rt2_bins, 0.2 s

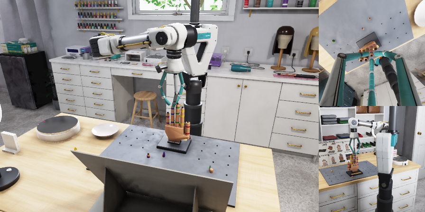R 369 -357 222, -5 1 -100, -97 25 5, 18, tips 0 -16 199, 13 7 199, -13 7 198. Base. Camera 1187 -799 611, -83 39 -40, 42 91 -1

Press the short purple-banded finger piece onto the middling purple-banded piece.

0 134 108 136 127 127 128 220 128 126 128 129 129 128 126 130 128 128 128 128
